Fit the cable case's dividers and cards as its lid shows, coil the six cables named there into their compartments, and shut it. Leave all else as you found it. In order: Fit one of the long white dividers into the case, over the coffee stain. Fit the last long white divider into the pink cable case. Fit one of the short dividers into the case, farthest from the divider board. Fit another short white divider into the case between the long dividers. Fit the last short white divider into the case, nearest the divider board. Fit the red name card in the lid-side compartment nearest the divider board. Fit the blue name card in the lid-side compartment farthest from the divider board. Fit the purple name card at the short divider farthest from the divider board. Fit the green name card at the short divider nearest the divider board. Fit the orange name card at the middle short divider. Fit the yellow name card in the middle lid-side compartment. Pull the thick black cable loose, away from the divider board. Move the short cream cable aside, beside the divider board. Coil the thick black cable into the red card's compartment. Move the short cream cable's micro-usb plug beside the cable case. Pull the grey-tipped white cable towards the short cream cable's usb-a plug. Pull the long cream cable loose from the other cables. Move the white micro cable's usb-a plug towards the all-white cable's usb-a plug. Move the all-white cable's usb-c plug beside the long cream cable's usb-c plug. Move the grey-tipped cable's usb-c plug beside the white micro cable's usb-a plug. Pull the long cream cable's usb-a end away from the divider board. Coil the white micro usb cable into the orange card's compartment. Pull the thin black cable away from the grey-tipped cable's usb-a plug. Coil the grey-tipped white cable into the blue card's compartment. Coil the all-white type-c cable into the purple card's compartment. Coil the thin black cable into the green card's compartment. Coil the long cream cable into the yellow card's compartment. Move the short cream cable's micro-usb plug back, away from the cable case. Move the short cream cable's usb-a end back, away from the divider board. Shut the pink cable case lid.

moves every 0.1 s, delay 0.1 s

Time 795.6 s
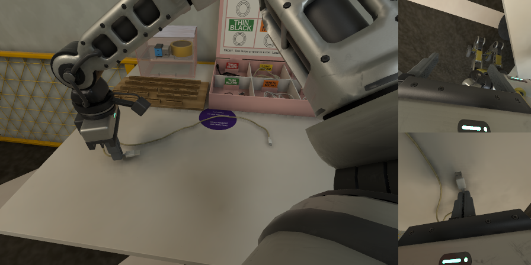C542 R451583320500600500521500402002e514492324 L404488211500600500577500564110e434468156 E460542

R514500462500492500500e493475474
R524501472500482500500e509486492
R534501489499471500500
R538501508499464499500
R533502523500462500500e542514530
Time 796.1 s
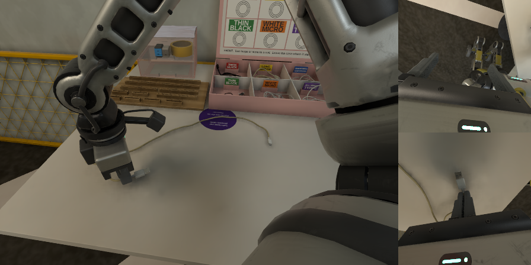C542 R463584307499600500550500414002e513480314 L404488212500600500577500564110e434468156 E460542

R527502533500462500500e547528537
R522502539500463500500e549538537
R518501542501463500500e545542530
R513501543501462500500e536542523
R507502544501462500500e526540517
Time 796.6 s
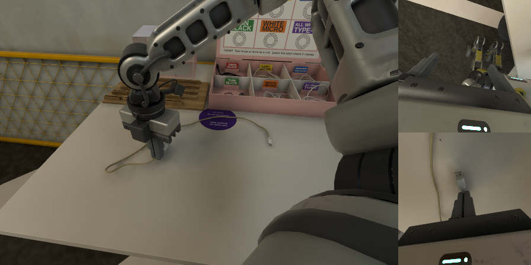C542 R475585326499600499594500465002e537494330 L404488211500600500577500564110e434468155 E460542

R501503545501460500500e514537513
R497504542501460500500e502525508
R494503533501466500500
R493502522500476500520
R496501511500487500500
